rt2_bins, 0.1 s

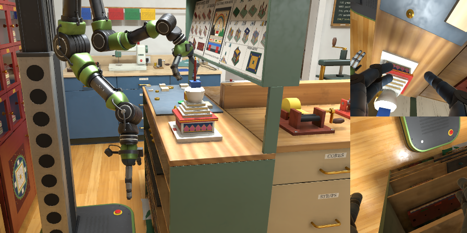R 229 -388 744, 8 20 -98, 19 96 21, 126, tips 0 -88 137, 12 87 138, -12 87 138. L 483 -77 1052, 7 -29 -96, 96 29 -2, 54, tips 0 36 145, 12 -35 146, -12 -35 146. Base. Camera 202 -1360 1277, 17 94 -30, 98 -18 1

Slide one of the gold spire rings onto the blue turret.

0 128 128 128 128 128 128 0 128 128 128 128 128 128 128 128 128 129 147 124 131 129 140 139 128 128 128 128 127 128 128 128 128 128 128 128
